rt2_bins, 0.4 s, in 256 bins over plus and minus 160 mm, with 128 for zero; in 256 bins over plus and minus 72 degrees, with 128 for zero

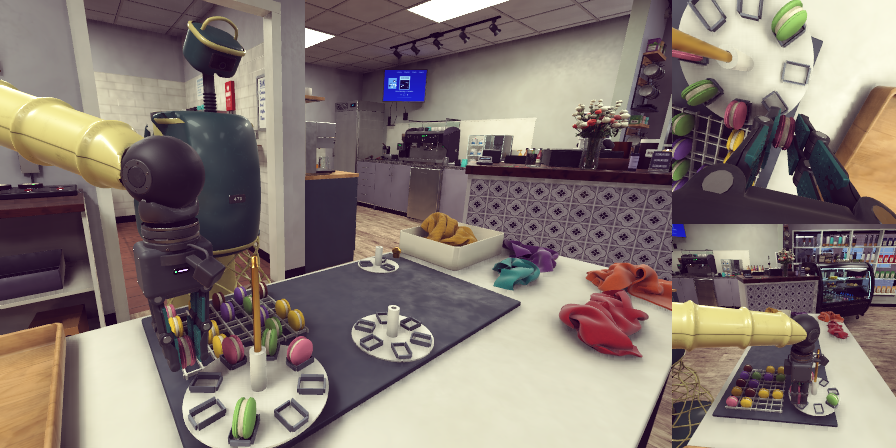R 782 -425 911, -1 1 -100, -13 -99 -1, 21. Camera 1190 -568 1180, -66 71 -24, 73 68 2

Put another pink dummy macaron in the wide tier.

0 192 117 149 128 128 132 255
